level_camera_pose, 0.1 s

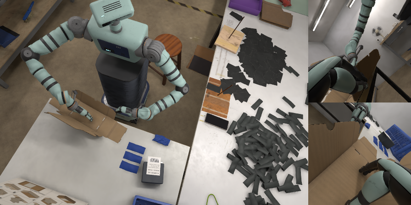R -328 1230 447, 3 100 -1, 85 -3 -53, 81, tips 13 -11 103, 17 85 105, 3 88 104. L -125 1215 479, -68 73 8, 72 69 -8, 0, tips 13 -35 105, 18 -44 106, 3 -43 105. Base. Camera 1992, 9 91 41, 100 -10 0
R418808362503600499585497447081t500500500i500500500m500500500 L469804370432573508572569492000t500500500i500500500m500500500 B500500500

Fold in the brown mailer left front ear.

R418810362502600500585499447070t500507502i500499500m500498502 L466804366432573508573568492000t501486494i499510495m500505498
